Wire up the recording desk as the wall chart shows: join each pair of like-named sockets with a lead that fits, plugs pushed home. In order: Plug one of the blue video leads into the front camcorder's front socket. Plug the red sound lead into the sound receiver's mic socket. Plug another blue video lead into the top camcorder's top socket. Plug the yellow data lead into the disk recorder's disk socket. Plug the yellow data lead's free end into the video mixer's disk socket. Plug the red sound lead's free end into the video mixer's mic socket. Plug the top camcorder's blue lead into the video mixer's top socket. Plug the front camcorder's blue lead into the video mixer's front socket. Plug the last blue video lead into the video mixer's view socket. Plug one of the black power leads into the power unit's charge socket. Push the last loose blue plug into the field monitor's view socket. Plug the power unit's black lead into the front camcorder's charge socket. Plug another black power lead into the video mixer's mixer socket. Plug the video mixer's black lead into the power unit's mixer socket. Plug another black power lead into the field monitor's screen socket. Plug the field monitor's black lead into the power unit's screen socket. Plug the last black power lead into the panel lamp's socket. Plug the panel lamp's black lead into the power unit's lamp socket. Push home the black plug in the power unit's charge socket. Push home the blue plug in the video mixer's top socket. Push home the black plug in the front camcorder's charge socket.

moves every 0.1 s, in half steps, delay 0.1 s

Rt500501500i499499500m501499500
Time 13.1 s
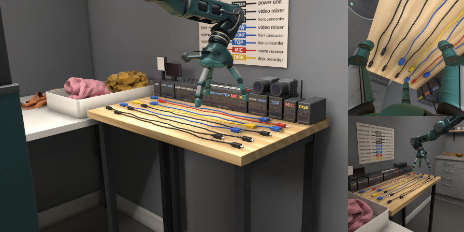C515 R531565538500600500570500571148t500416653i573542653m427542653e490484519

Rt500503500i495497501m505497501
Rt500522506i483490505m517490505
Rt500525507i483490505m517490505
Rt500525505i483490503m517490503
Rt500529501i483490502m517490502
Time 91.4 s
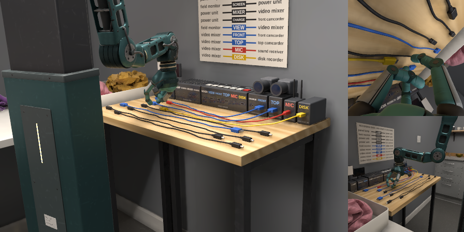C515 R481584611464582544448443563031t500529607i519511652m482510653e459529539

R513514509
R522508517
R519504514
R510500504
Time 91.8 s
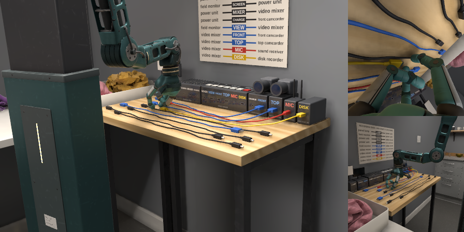C515 R484588612463582544447443563031t500530606i519511652m482510653e461528541

R506498487m499501500
R510496474
R517498469
R524500470
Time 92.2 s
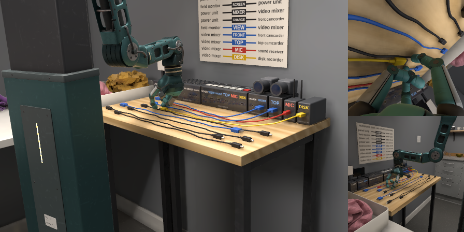C515 R486588610463582544447443563032t500530607i519511652m481511652e461528541

R525500472
R521502476
R510502485
hold
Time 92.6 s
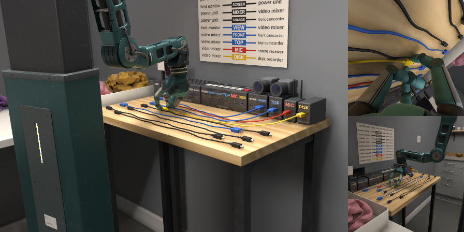C515 R491588604463582544447442563032t500530607i519511652m481511652e461529538

R500500500
hold
Ri495497500m505497500
hold
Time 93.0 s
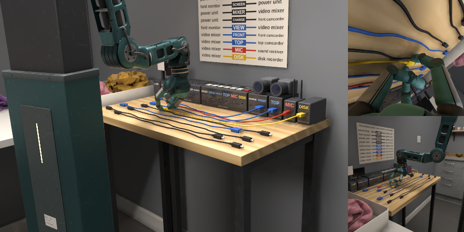C515 R491588603463582544447443563032t500530606i519511652m481511652e461529538

hold
Ri496498500m504498500
Ri494497499m506497499
Ri493496498m507496498
Ri491495497m509495497
Ri490494496m509495495
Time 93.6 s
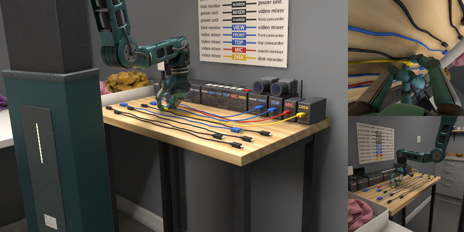C515 R491588603463582544447443563026t500530607i515509654m485509654e461529538

Ri490494494m510494494
Rm509495495
Rm508495494
Ri490494494
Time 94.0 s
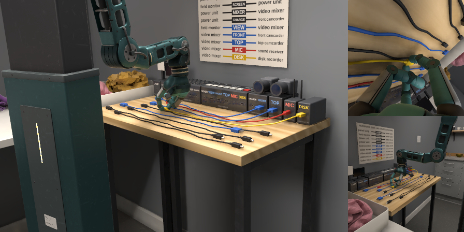C515 R491588603463582544448442563025t500530607i515508653m486508653e461529538

hold
hold
hold
R500480500
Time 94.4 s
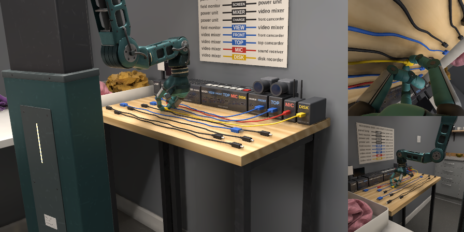C515 R491588603463582544448443563025t500530606i514508652m486508652e461529538

R498458493
R490446469500500500500
R478446440
R461460412499506501500
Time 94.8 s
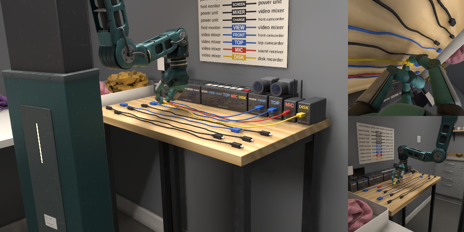C515 R490580599464582544448443563025t500529607i514508652m486508652e460529536

R448478393499512501500
R443488386497518500500
R454490389493522496500
R489492397485528492500
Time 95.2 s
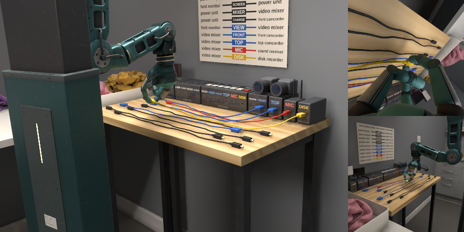C515 R480575577469583546454444569025t500530606i514508652m486508652e445529521

R527496406481530491500
R545502431496528502500
R554508451516528509500
R577510456517538507500
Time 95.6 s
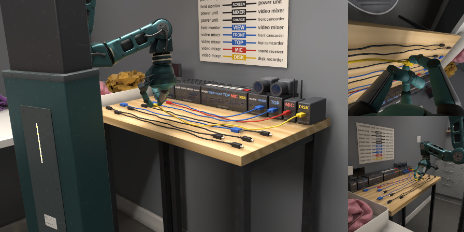C515 R485574559480585548469448580025t500530607i514508652m486508652e433527517

R598506456506548502500
R604504470499554501500
R604502491497558503500
R600502511500558503500
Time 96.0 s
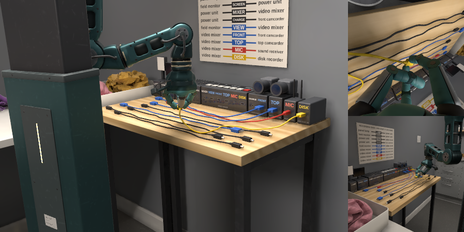C515 R505575552496582557500443582025t500530606i514508652m486508652e441529527

R595502525501556501500
R591502533503556500500
R587500537503556500500
R581502545501554501500
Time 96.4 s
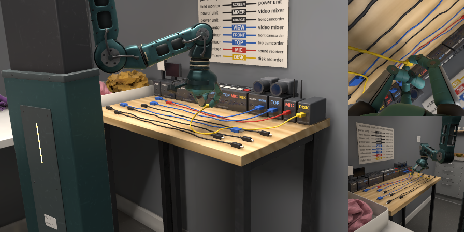C515 R526576558519581555534442574025t500530607i514508652m486508652e455530528

R573506554499550504500
R563514556497542503500
R554520551497534503500
R542520540500522503500
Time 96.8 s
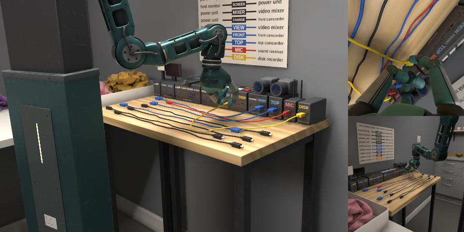C515 R542578569534582545558444559025t500530607i514508652m486508652e468528533

R532514531501512501500
R522508520
R513502512
R506498505
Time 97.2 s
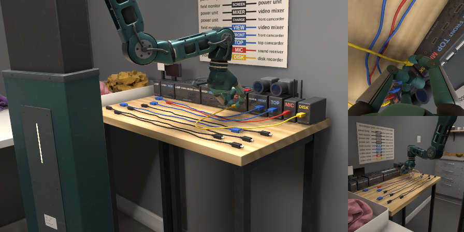C515 R548581574537583542563444554025t500530606i514508652m486508652e476526536

hold
hold
hold
R501502501503500497500
R503502505505500494500
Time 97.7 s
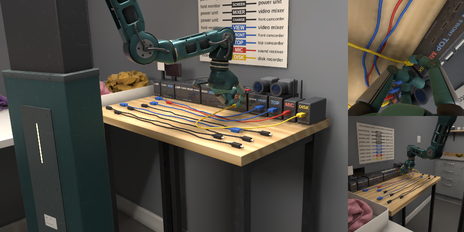C515 R548581575537583542563444554025t500529607i514508652m486508652e476526537

R505502507
R503502505
hold
R501500501
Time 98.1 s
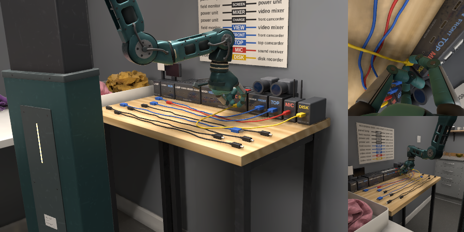C515 R549581576539581544562441553025t500530606i514508652m486508652e476526537

hold
hold
hold
R500498500499500499500
R501498501
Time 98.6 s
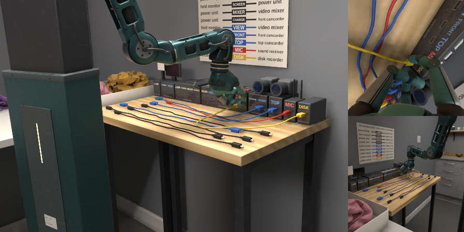C515 R550581576539581544562441553025t500530606i514508652m486508652e476526537

R503498503
R504500504
R506500505
R506500505
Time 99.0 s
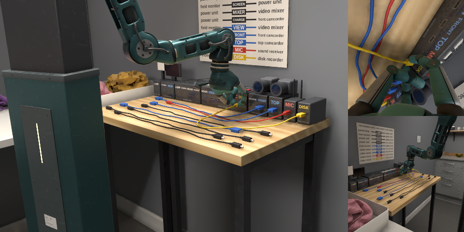C515 R550581577540581544561441553025t500530607i514508652m486508652e476526537

R505498507
hold
hold
hold
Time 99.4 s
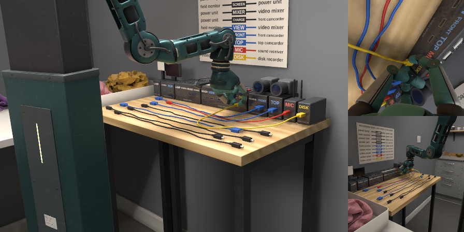C515 R551581577540581544561441553025t500530606i514508652m486508651e477525538

hold
R503500503i504502500m494504500
Ri507504500m493504499
Ri508505500m493504499
Rm495503500
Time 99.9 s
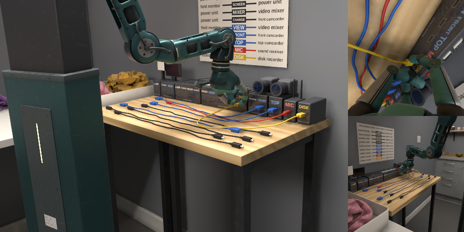C515 R551581578540581544561441553029t500530607i517510652m483510651e477525538

Ri501500500m499500501
Ri498499500m502499502
hold
Ri498499500
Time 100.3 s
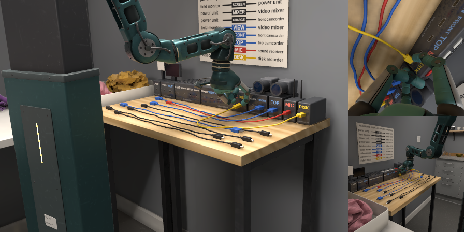C515 R551581578540581544561441553035t500530606i521512652m479512651e478525538

hold
hold
hold
R486504498497502497500
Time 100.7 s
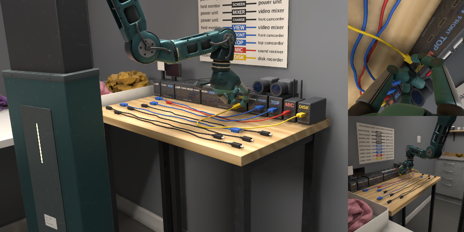C515 R551581578540581544561441553032t500530607i519511652m481511652e478525538

R473510497493504496500
R472518499493504496500
R479520503494502498500
R489514501
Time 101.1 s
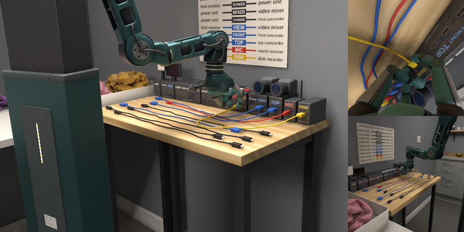C515 R547583577542581540561442554032t500530607i519511652m481511652e473527537

hold
hold
hold
Ri493496501m507496501
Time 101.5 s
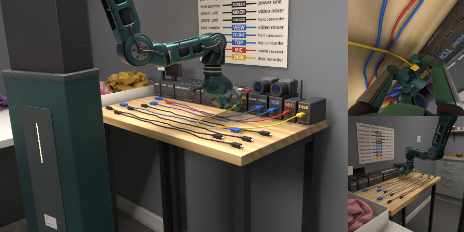C515 R546585577543582539561442554032t500530606i519511652m481511652e472527537

hold
Ri492496500m508496500
hold
hold
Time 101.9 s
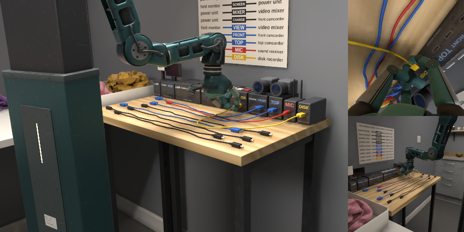C515 R546584577543582539561442554021t500529607i512507653m488507653e472527537

hold
hold
hold
Rt500500498
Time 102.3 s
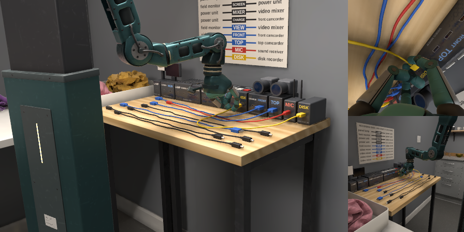C515 R546584577543582539561442554020t500529606i511506653m489506653e472527537

Rt500499497
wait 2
R509500492499500499500
R520498486t500500501
R519498490
R514498499t500501502
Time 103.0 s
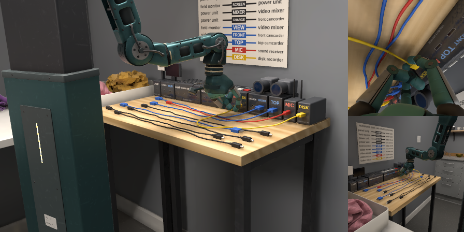C515 R547585576543582538561442555019t500529604i511506653m489506653e473527537

R509494505t500501502
R507490507i499499500
R509488508t500500498m499501500
R512488511t500499497m498501501
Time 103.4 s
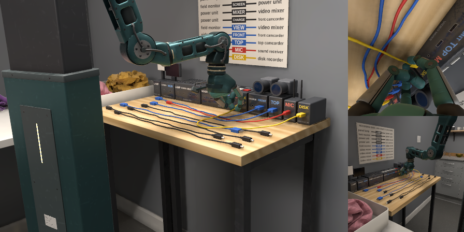C515 R549584575542582538561443555019t500529606i510506652m490506652e474526537

R518488513
R521486516m497502502
R518490516i501501500m500500501
R518494516t500500501i502501501
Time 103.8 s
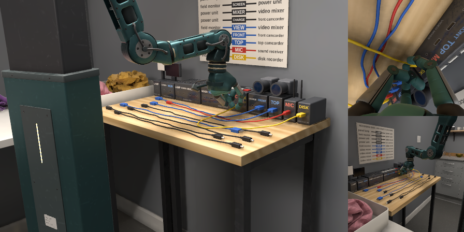C515 R549582576542583538561444555018t500529603i510506652m490506652e476526538

Ri503502501m499500501
Rt500501502
Rt500501502i504502502m498501501
Rm497502502
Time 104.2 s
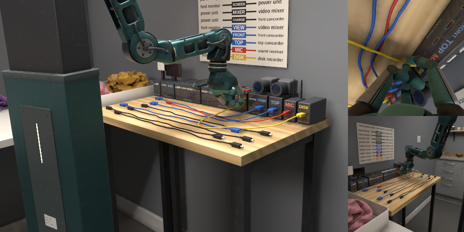C515 R550582576542583537561444555018t500529604i510506652m490506652e476526538

R512496511
R506496505
R497496497
R484484488501498499500t500499498i500500501m499501500
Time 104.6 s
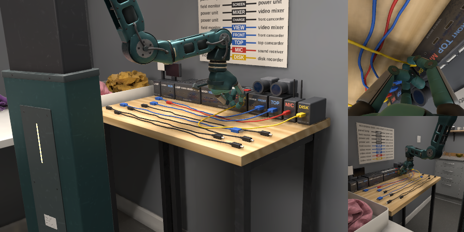C515 R550582576542582538561443555018t500530606i510506652m490506652e476526538

R469470486500492500500t500499499
R449466506500478500500i498499499
R434472532500464500500t500500501
R432482552500454500500
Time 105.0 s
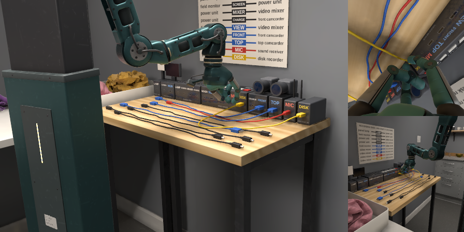C515 R545577575541582540558443558019t500529605i511506653m489506653e470527536

R436492561500448500500t500501502
R442500563500446500500t500500501
R447504560501446501500t500500498
R450502557501446501500t500499497
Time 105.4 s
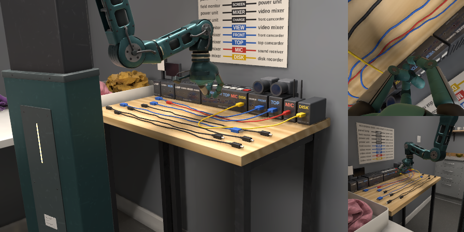C515 R531574586526582551535443574019t500529606i510506653m489506652e466528536

R449500554500446500500
R450500557500446500500
R450500563500446500500
R447500566500446500500t500500501
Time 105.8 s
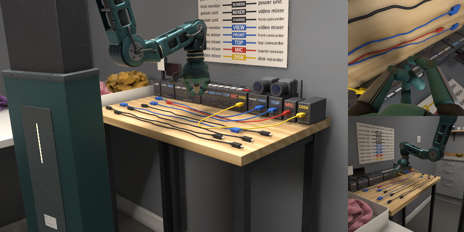C515 R519575598504582557504443582019t500529604i510506653m489506652e467528540

R445502566500448500500
R445506566501450501500t500501502
R446508564501456501500t500501502
R454516555500464500500
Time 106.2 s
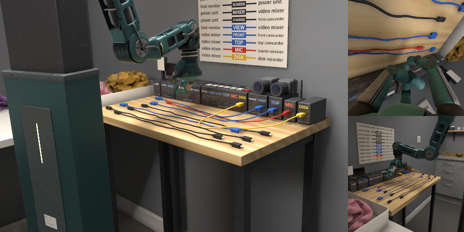C515 R505575614479582553469443576019t500529605i510506653m489506652e469526547

R466524545500472500500t500500498
R480526525500484500500t500499497
R493524507500492500500t500499498
R500514500
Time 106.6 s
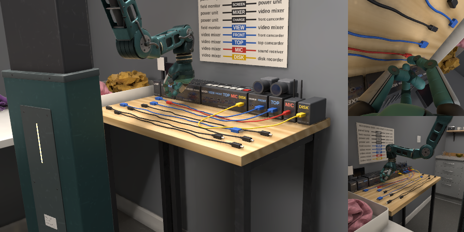C515 R498579623468582547454443568019t500529605i510506653m489506652e470524554

R501504499
Rt500500501
hold
Rt500501502i505503500m496503500
Rt500501502
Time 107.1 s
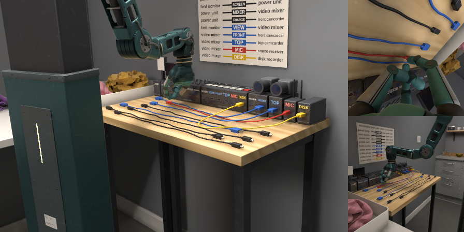C515 R497582623468582547453443567019t500529604i510506653m489506652e470524554

hold
Rt500499498
hold
hold
hold
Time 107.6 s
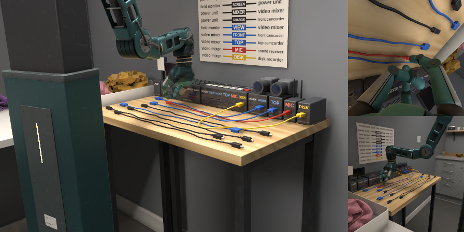C515 R497582623468582547453443567026t500529604i515509653m485509652e470524554

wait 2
Rt500501501
Rt500501502
Rt500501502
Rt500500502
R500502500t500500501
R500514500501502501500
R497526500
R497528500500502500500
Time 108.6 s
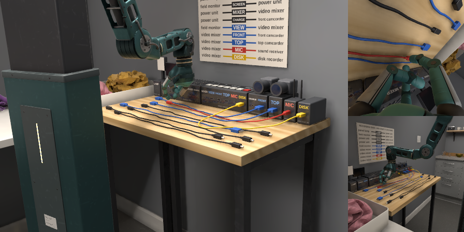C515 R497583623468582547453443567026t500529606i515509653m485509653e470524554

R499524501
R507516504
R510506509
R504500514
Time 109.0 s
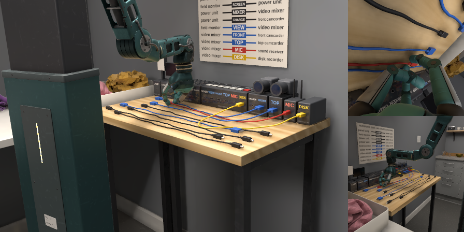C515 R497588623468582547454443568026t500529607i515509653m485509653e471524554

R488500516
R483500519
R484498518
R489498512
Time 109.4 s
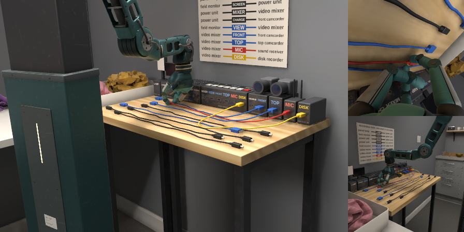C515 R496588627468582548454443568026t500529606i515509652m485509652e471523556

R496500504
hold
hold
Ri494496500m506496500
